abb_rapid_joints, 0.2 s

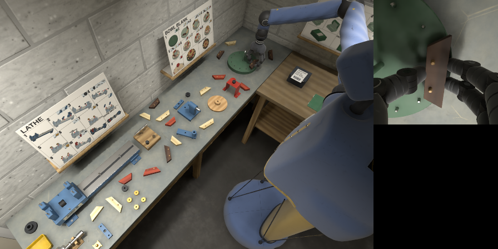R joints 108 64 -127 96 -70 6 -69, 700 -582 911, -4 -1 -100, -98 -18 4, 24, tips 0 -24 176, 15 23 177, -15 22 177. Torso joints 758. Base. Camera 141 698 2106, 38 -38 -84, -71 -70 0
MoveAbsJ [108.2,63.7,-127.4,96.4,-70.2,6.0,-69.1], vmax, fine, tool0;
g_MoveTo 23.9;
Set_thumb [0.0,-23.7,175.5];
Set_index [15.2,23.2,177.4];
Set_middle [-15.2,22.2,177.2];
Set_torso [757.6];
Set_base [0.0,0.0,0.0];

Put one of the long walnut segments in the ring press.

MoveAbsJ [107.8,63.5,-127.4,96.2,-69.9,6.0,-69.2], vmax, fine, tool0;
g_MoveTo 8.8;
Set_thumb [0.0,-6.5,169.4];
Set_index [15.2,9.2,172.4];
Set_middle [-15.2,8.2,172.2];
